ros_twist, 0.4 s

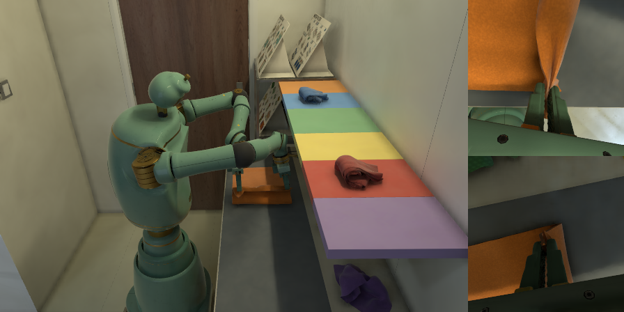R 577 8 928, 20 -9 -97, 2 -100 10, 5. L 371 -2 927, 5 -33 -94, 2 -94 33, 6. Base. Camera 403 -1224 1767, -4 87 -49, 100 2 -3

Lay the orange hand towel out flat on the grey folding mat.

right_twist: {linear: {x: -0.012, y: 0.083, z: -0.031}, angular: {x: -0.13, y: -0.01, z: -0.05}}
right_gripper: {position: 0.004}
left_twist: {linear: {x: -0.014, y: 0.085, z: -0.027}, angular: {x: -0.18, y: 0.00, z: -0.04}}
left_gripper: {position: 0.006}
cmd_vel: {linear: {x: 0.000, y: 0.000}, angular: {z: 0.000}}
